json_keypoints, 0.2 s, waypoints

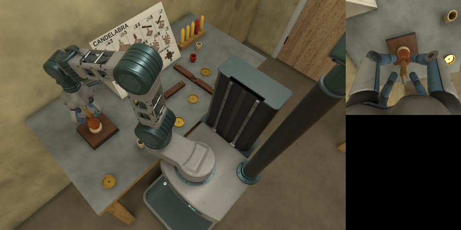R 225 -438 163, 1 0 -100, 85 52 1, 54, tips 0 -36 158, 36 0 157, 0 37 157, -36 0 157. Base. Camera 330 137 938, -37 -36 -86, -71 71 1
{"arm": {"points": [224.1, -438.2, 283.0, 193.3, -457.7, 162.9, 256.6, -419.1, 163.2], "thumb": [0.0, -36.3, 157.6], "index": [36.3, 0.0, 157.2], "middle": [0.0, 36.8, 157.1], "ring": [-36.2, 0.0, 157.4]}, "base": [0.0, 0.0, 0.000]}

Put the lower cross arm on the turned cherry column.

{"arm": {"points": [210.1, -434.6, 346.3, 179.9, -453.0, 225.7, 243.6, -413.9, 227.0], "thumb": [0.0, -36.4, 156.7], "index": [36.3, 0.0, 157.1], "middle": [0.0, 37.3, 157.1], "ring": [-36.3, 0.0, 157.3]}, "base": [0.4, 0.0, -0.001]}
